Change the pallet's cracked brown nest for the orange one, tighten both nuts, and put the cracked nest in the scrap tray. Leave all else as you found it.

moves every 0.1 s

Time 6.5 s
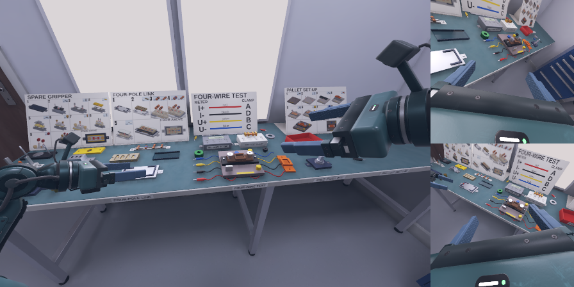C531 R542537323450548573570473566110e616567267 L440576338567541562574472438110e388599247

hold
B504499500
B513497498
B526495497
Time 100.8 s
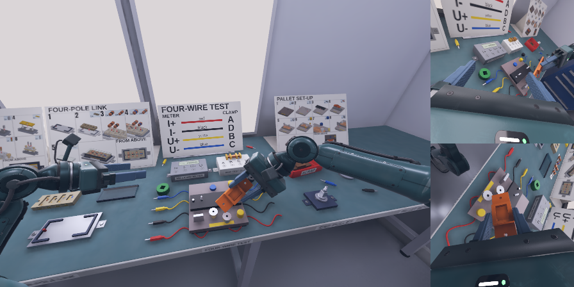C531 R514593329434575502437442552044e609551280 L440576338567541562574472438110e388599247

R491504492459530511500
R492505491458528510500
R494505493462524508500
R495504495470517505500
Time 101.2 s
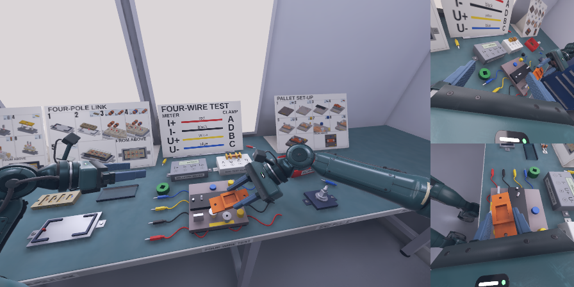C531 R511595325422562491475483596044e609556279 L440576338567541562574472438110e388599247

R497502496481510503500e499501501
hold
R500500500499501500500
hold
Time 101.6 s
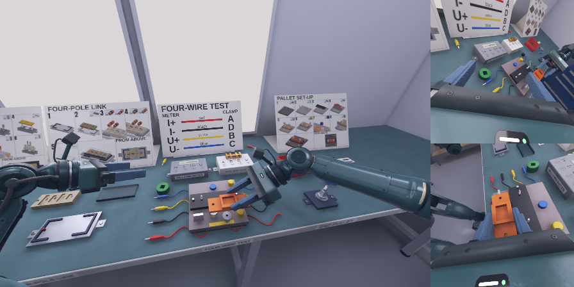C531 R510595324420559488485500599044e609556280 L440576338567541562574472438110e388599247

hold
R497500504
R494501509
R489502514499500501500
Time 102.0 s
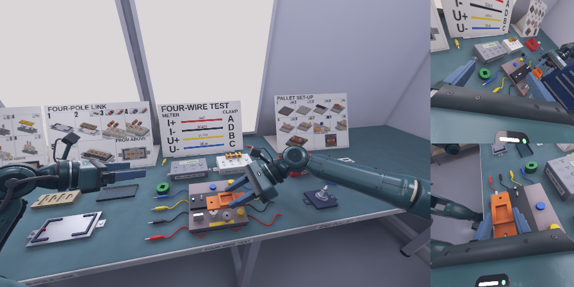C531 R508596327420559488485500599044e607556281 L440576338567541562574472438110e388599247

R486503518
R484504520
R485504519
R489504515499501500500
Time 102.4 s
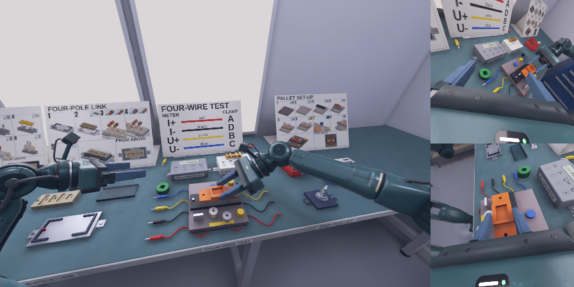C531 R501597335420558487485501599044e598558287 L440576338567541562574472438110e388599247

R493505511
R496506506500500501500
R499507502
R500507500
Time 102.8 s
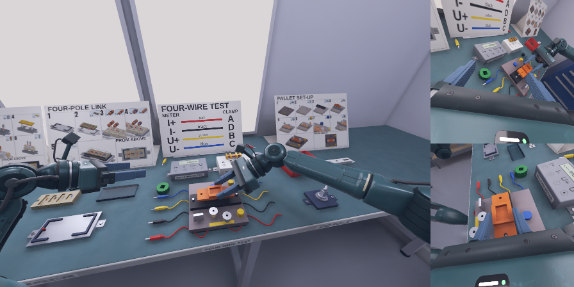C531 R500600337419557487485501599044e595560289 L440576338567541562574472438110e388599247

R500507500
R500506500
R500504500
hold
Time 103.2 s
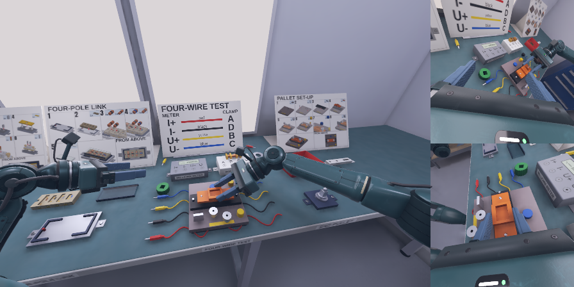C531 R500602337419557487485501599044e594561289 L440576338567541562574472438110e388599247

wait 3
R501500499
R501501499
R500503500
R500505500
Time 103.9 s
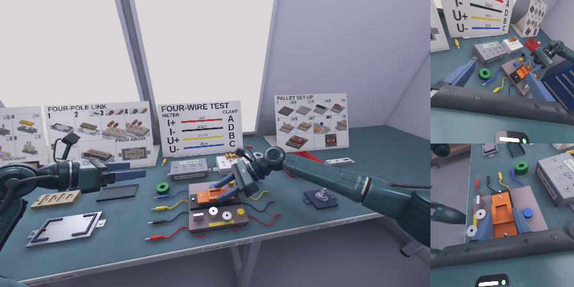C531 R500603337419557487485501599044e595562289 L440576338567541562574472438110e388599247

R500506500
R500505500
hold
R500502500
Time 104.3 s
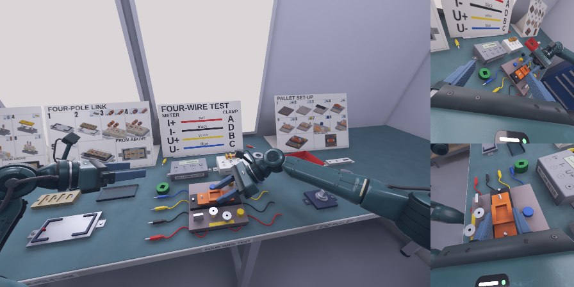C531 R500605337419558487485501599044e594563289 L440576338567541562574472438110e388599247

hold
hold
R500502500500500500511
hold
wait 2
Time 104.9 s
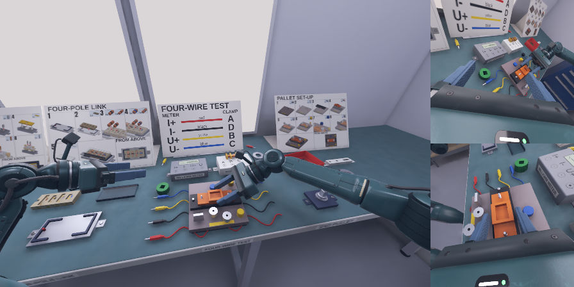C531 R500605337419558487485501599055e594563289 L440576338567541562574472438110e388599247

R500496500
R500490500
R500483499503497500500
R501480498509493499500e502487502
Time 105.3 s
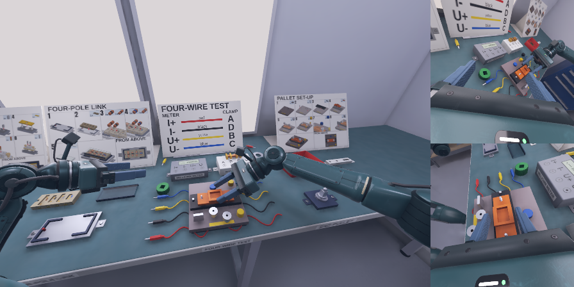C531 R500601337419558487483499599055e595561289 L440576338567541562574472438110e388599247

R502484496520486498500e504485501
R502492494532476497500
R502497493539468497500
R502499493541464497500
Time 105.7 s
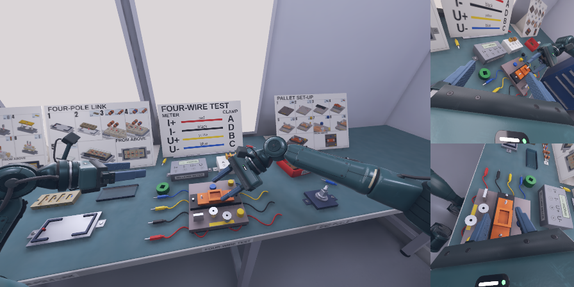C531 R501597335426566488452460578055e596557289 L440576338567541562574472438110e388599247

R503501493541462496500e499496501
R503502493540460496500e498494502
R503501493539458496500e498495502
R503501493537457495500e498495502
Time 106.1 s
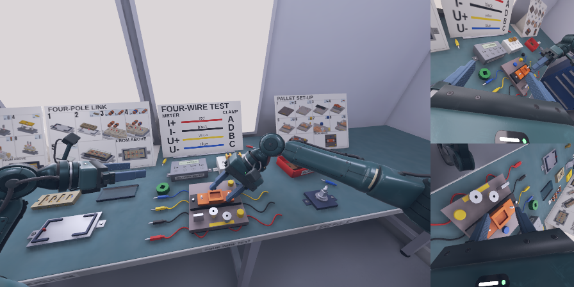C531 R502597332437577489422437503055e595555290 L440576338567541562574472438110e388599247

R503501493535456495500e496496503
R503500494534454495500e496494503
R502500494532452495500e494494504
R502501493530451495500e494495504
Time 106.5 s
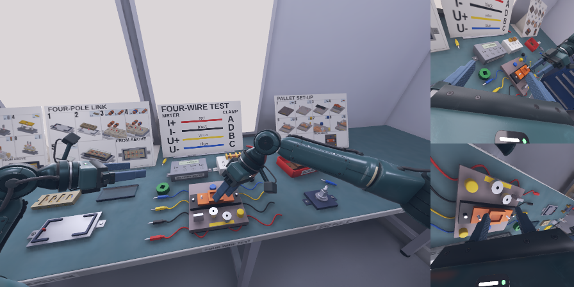C531 R504597329450586492445461426055e593553291 L440576338567541562574472438110e388599247

R503501493528450495500e494494504
R504501494526449494500
R503500494524448494500
R502500494522448494500
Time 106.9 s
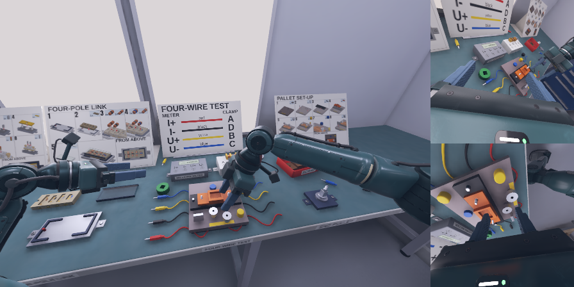C531 R505598326464593493516499401055e591551293 L440576338567541562574472438110e388599247

R503501494521447494500e493492504
R503501494519446494500e493490504
R503500494517445493500
R503500494515445493500
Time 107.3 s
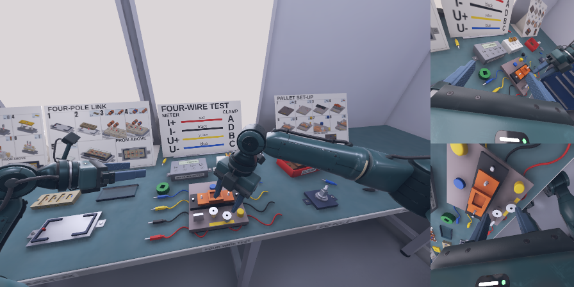C531 R507597324478597496583517448055e587548295 L440576338567541562574472438110e388599247

R503500494513444493500
R503501495511444493500e491491504
R502501495508444493500
R503500495507444492500
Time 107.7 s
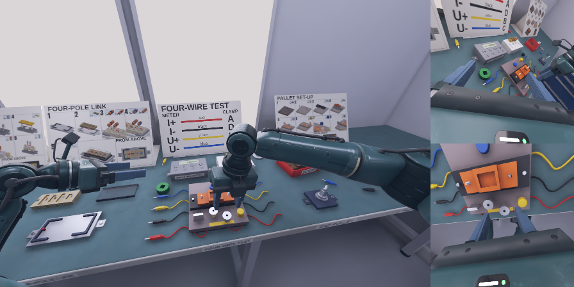C531 R508598321491600498594509532055e583545296 L440576338567541562574472438110e388599247

R502500496505450493500
R501500496503461494500
R501500497501476496500
R501500499500490499500
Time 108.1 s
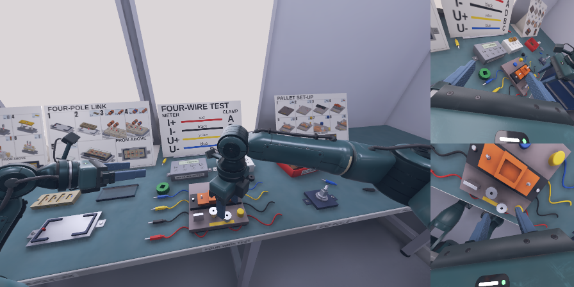C531 R508597320501600500561500579055e580544297 L440576338567541562574472438110e388599247

R501501500500498500500
hold
R500500500
R499501500500502500487
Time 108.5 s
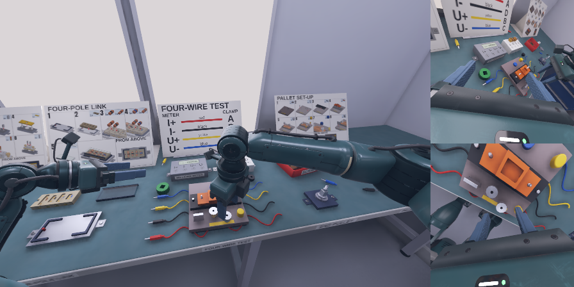C531 R509598320501600500559500581055e580544297 L440576338567541562574472438110e388599247

R499505500501506500500e500498500
R499510500501511500500
R499513500500515500500
R499516499500513500500
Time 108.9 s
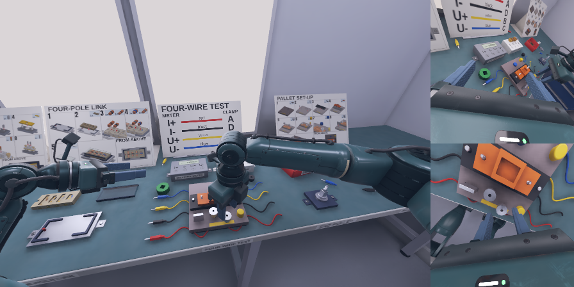C531 R508602320501600501571499571042e580545298 L440576338567541562574472438110e388599247

R499516500500509500500
R499513500500505500500
R500510500
R501506500
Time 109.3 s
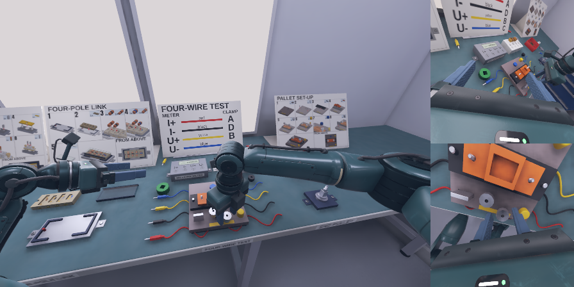C531 R508608320501600501577499564042e579548298 L440576338567541562574472438110e388599247

hold
R500500500
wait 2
R500500500500500500460
R500500500500500500460
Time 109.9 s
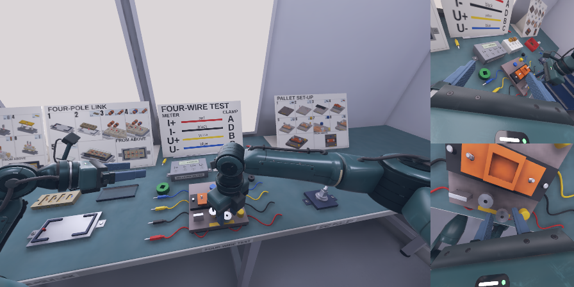C531 R508608320501600501577499564037e580548298 L440576338567541562574472438110e388599247

R500500500500500500463
hold
hold
hold
R500497500
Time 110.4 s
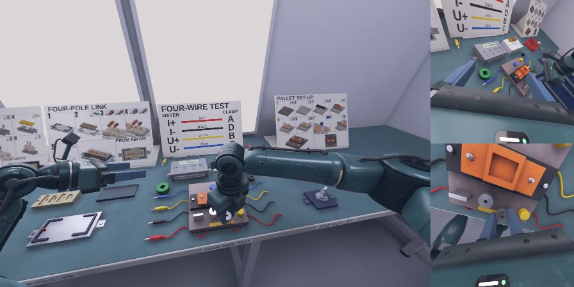C531 R508608320501600501577499564025e580548298 L440576338567541562574472438110e388599247

R500492500
R500485501
R501479503500501500500
R502479509500503500500
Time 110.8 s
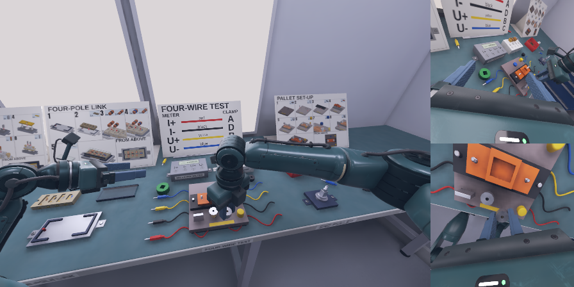C531 R508602320501600501577499564025e580546298 L440576338567541562574472438110e388599247

R505483516500505500500
R506489523500507500500
R508494529500509500500
R507498528500509500500
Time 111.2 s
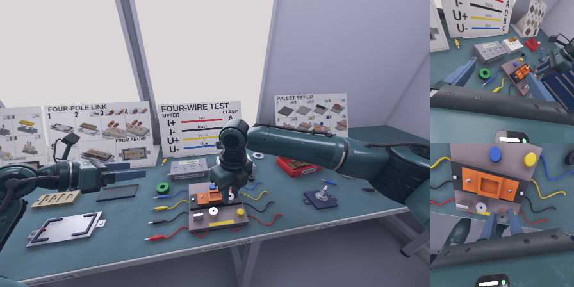C531 R511597330501600500583499555025e579543298 L440576338567541562574472438110e388599247

R505499521501507500500e496496501
R503499512501504500500
hold
hold
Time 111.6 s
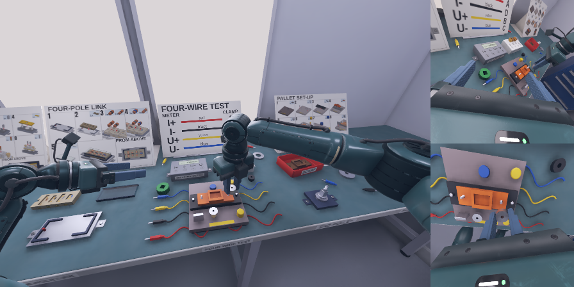C531 R512596336501600501587499549025e577542298 L440576338567541562574472438110e388599247

R500500500
hold
R500501502
R498502504
R496503506
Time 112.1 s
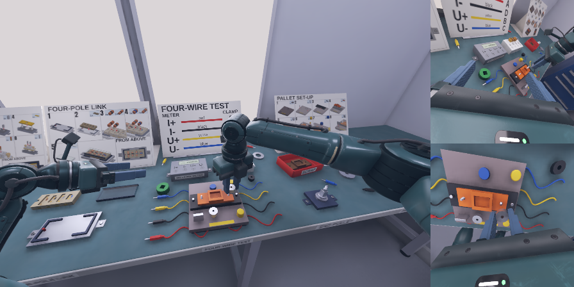C531 R512597337501600501587499549025e577543298 L440576338567541562574472438110e388599247

R496505508
R497506507
R498505504
R499505501
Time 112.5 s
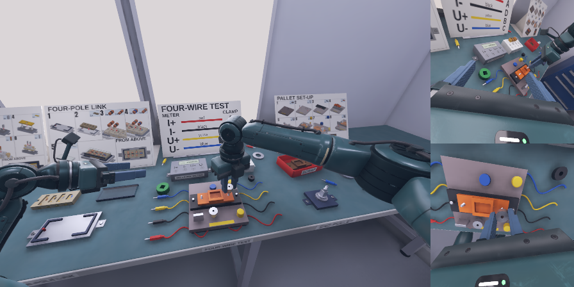C531 R511599340501600501587498549025e574544299 L440576338567541562574472438110e388599247

R499505500
R500506500
R500506500
R500505500
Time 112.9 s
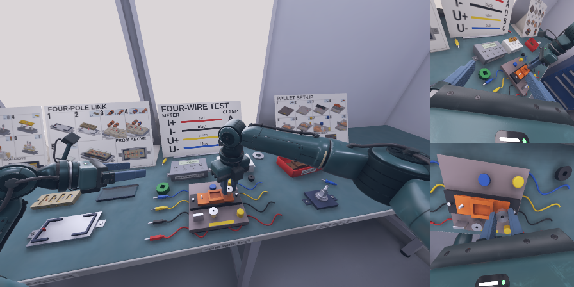C531 R511602339501600501587499549026e574545299 L440576338567541562574472438110e388599247

R500503500
R500502501
hold
hold
R500502500500524501500
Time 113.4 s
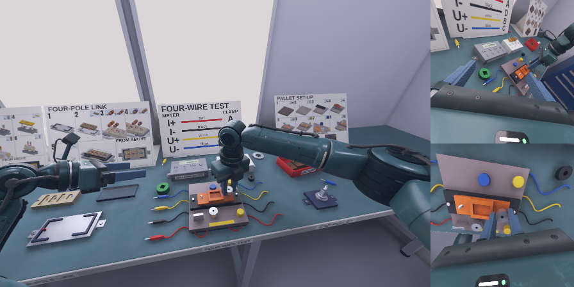C531 R511602340501600501589499545025e574545299 L440576338567541562574472438110e388599247

R500503500500548501500e501500500
R500503500500557501500
R500503500500559501500
R500503500499558501500
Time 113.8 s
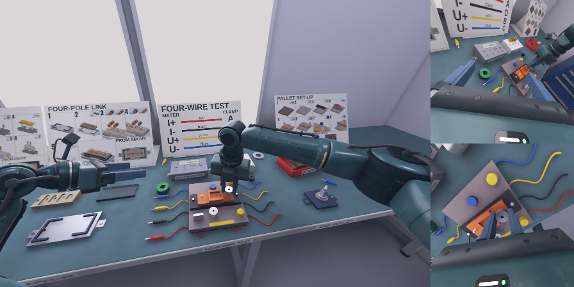C531 R511602339502600501593499462025e574546299 L440576338567541562574472438110e388599247

R500503500499558502500e501501500
R500503500500558502500
R500503500500558501500
R500503500500558501500
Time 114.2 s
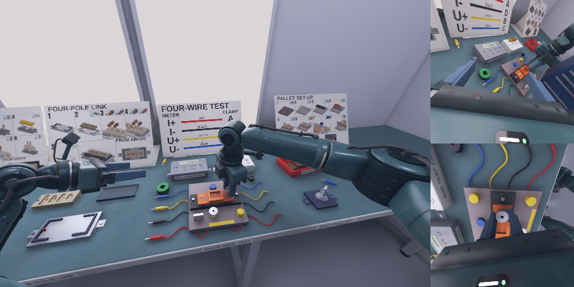C531 R511602339502600501531501405025e574546299 L440576338567541562574472438110e388599247

R500502500500558501500e501500500
R500502500500558502500
R500503500500559502500
R500503500500559501500
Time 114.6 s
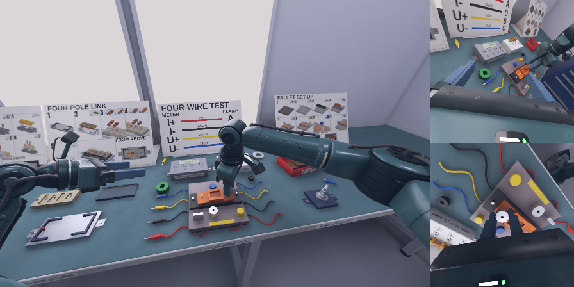C531 R511601339501600501447502415026e574546299 L440575338567541562574472438110e388599248

R500502500499558501500e500500500
R500502500499558501500
R500502500500558501500
R500502500500558501500
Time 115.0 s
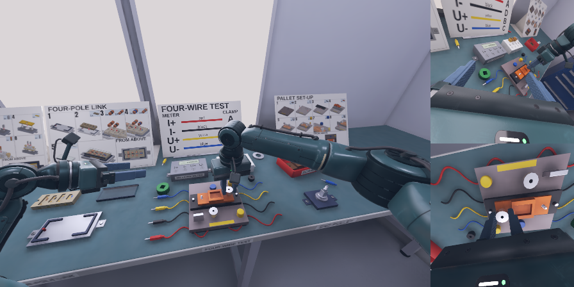C531 R511602339502600501401502486025e574547299 L440576338567541562574472438110e388599247

R500502500500558502500e501502500
R500502501500557502500
R500502501500557502500
R500502501500558502500e501501500
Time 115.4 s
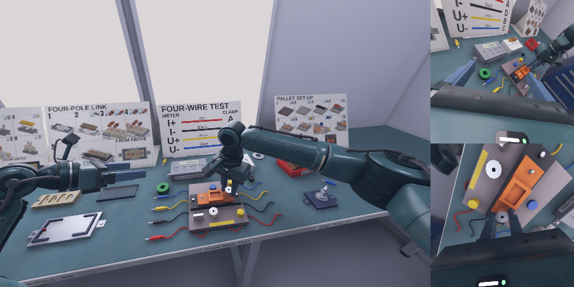C531 R511602339502600501426500567025e574548299 L440576338567541562574472438110e388599247

R500502501500558502500
R500502501500558502500
R500502501500554501500
R500502501500534501500
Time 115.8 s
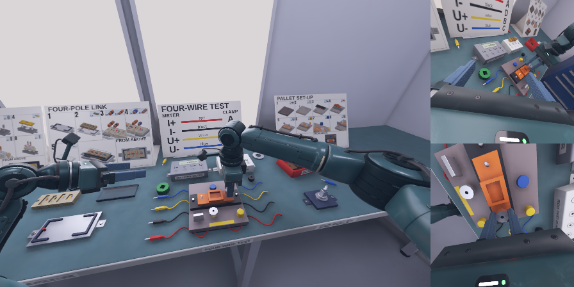C531 R511602339502600501496499600025e574549299 L440576338567541562574472438110e388599247

hold
hold
hold
R500502501500500501510
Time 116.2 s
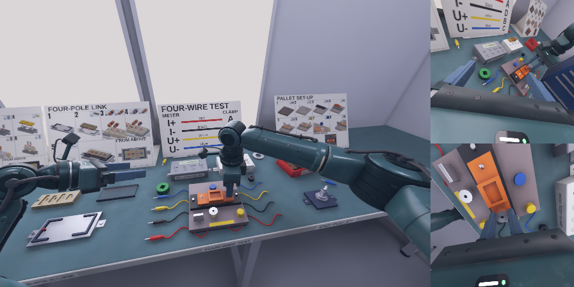C531 R511602340501600501501499600027e574549299 L440576338567541562574472438110e388599247

hold
R500501500
hold
R500500500501487500500e501497500
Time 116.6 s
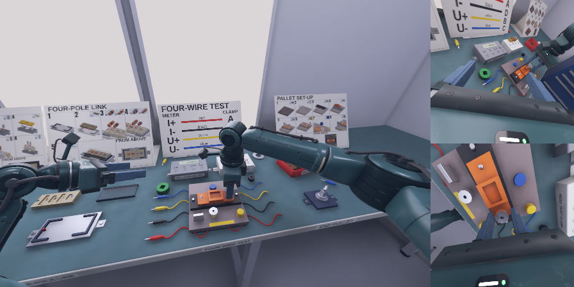C531 R511603340500600501498499600035e574549299 L440576338567541562574472438110e388599247

R500500500501464499500
R500499500500448499500
R500500500500444499500e500497500
R500500500500443500500
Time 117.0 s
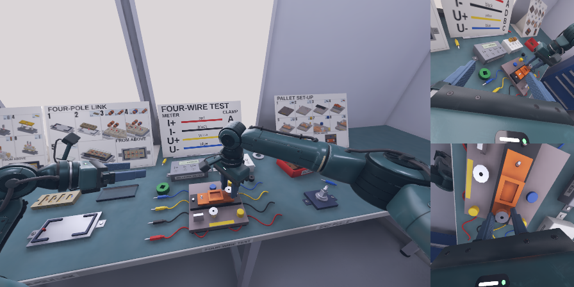C531 R511603339501600501429500571035e574548299 L440576338567541562574472438110e388599247

R500499500500442500500
R500500500501443499500e500498500
R500500500501443499500
R500499500500443499500
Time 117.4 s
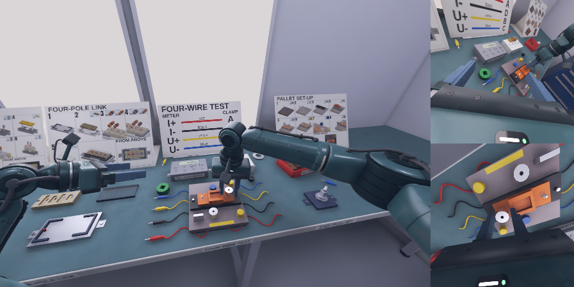C531 R511603340501600501400501492035e574548299 L440576338567541562574472438110e388599247

R500500500500442499500e500497500
R500500500500442500500
R500499500501443500500
R500500500501443499500e500499500
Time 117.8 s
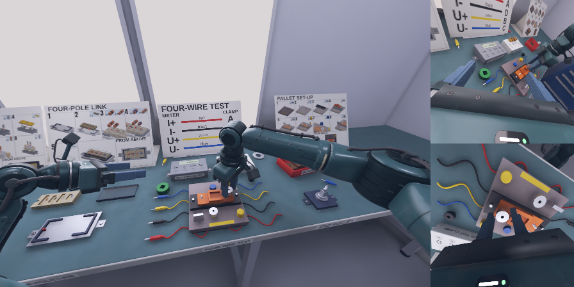C531 R511603339500600501443501418035e575547299 L440576338567541562574472438110e388599247

R500500500501442499500
R500500500500443499500
R500500500500443499500e498497501
R500499500500443499500
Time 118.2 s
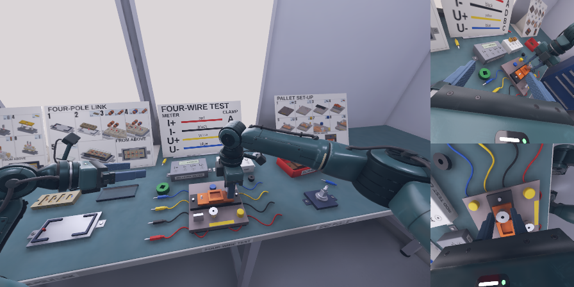C531 R511602340501600501526501403035e574546299 L440576338567541562574472438110e388599247

R500499500501442499500
R500500500501443500500e501498500
R500500500500442500500
R500499500500443499500
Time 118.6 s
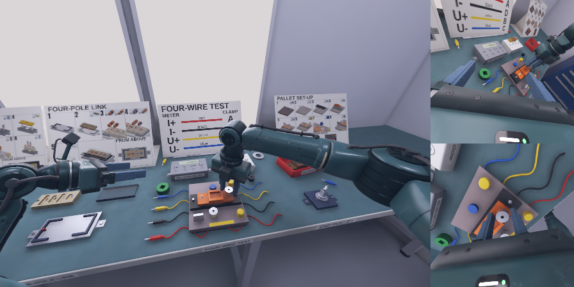C531 R511602340501600501591500458035e574546299 L440576338567541562574472438110e388599247

R500500500501443499500
R500500500501443500500e501499500
R500500500500443500500
R500499500500456499500
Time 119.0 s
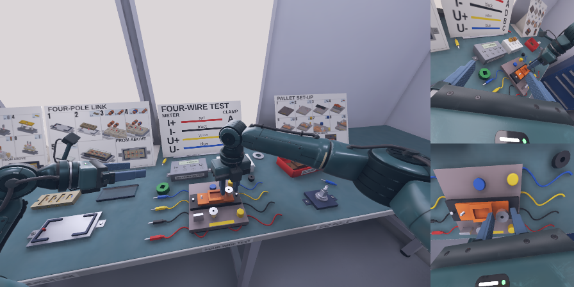C531 R511602339501600501592499540035e574546299 L440576338567541562574472438110e388599247

R500500500500479499500
hold
hold
R500500500500500501465
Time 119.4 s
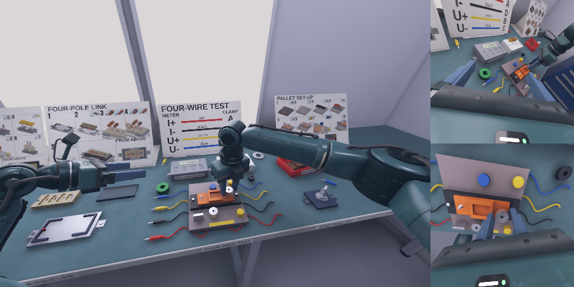C531 R511602340501600501587499549035e574546299 L440576338567541562574472438110e388599247

hold
hold
R500500500
R500500500500504500500
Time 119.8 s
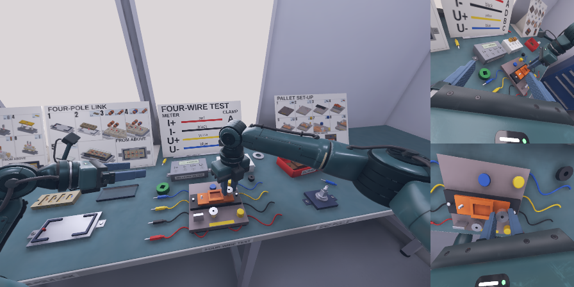C531 R511602339500600501587499549026e574546299 L440576338567541562574472438110e388599247

R500500500500525500500e500498500
R500500500500546500500
R500500500500555500500
R500500500500557501500e501498500
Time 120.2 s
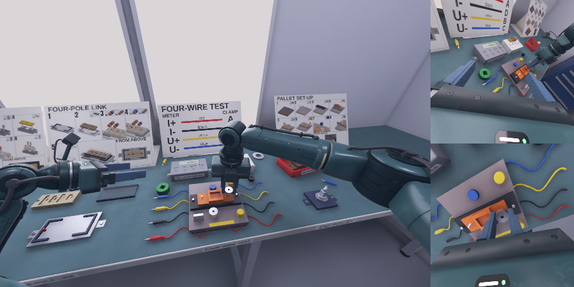C531 R511602339501600501599499483025e574546299 L440576338567541562574472438110e388599247

R500500500499557501500
R500500500499557501500
R500500500500557501500
R499500500500558501500e502500499
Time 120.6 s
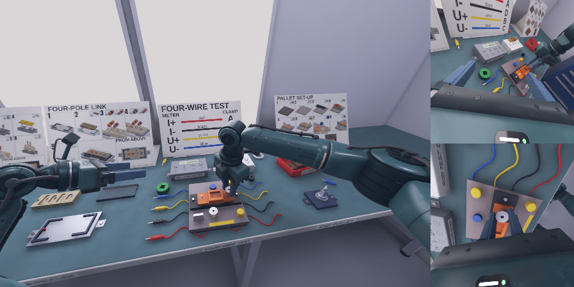C531 R511602339502600501551500414025e574546299 L440576338567541562574472438110e388599247

R499500500500557501500
R499500500500557502500
R499500500500557502500e503500499
R499500500500558501500
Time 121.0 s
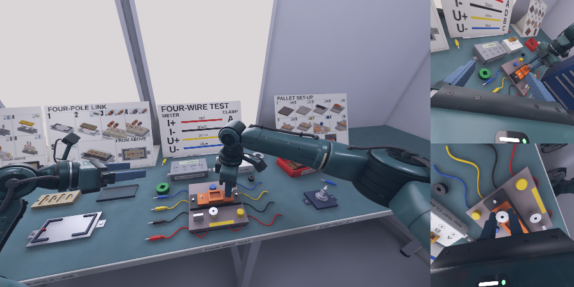C531 R511602339501600501466501406025e574546299 L440576338567541562574472438110e388599247

R499500501500558501500
R500500501500557501500
R500500501500558501500e502500499
R500500501500557501500
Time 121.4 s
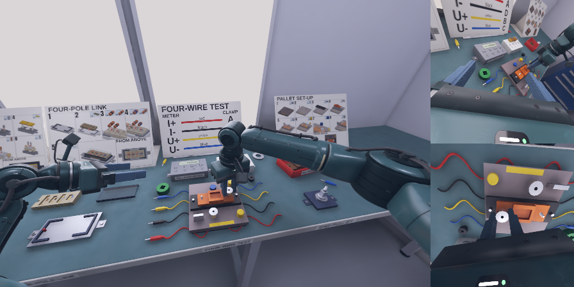C531 R511603339502600501406502465025e574548299 L440577338567541562574472438110e388600247

R500500501500557502500
R500500501500558502500e502500500
R500500501500558501500
R500500501500557501500
